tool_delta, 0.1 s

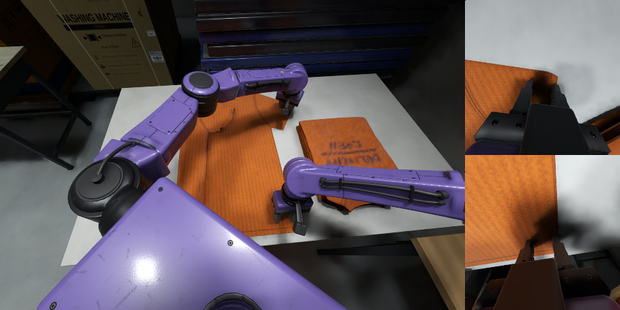R 164 567 101, 2 97 -25, 100 0 8, 39. L 245 565 582, 18 93 33, 88 0 -48, 40. Base. Head 34 60. Camera 584, 0 87 50, 100 0 0

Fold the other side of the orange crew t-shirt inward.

R500496504500500500495 L499495504500499500494
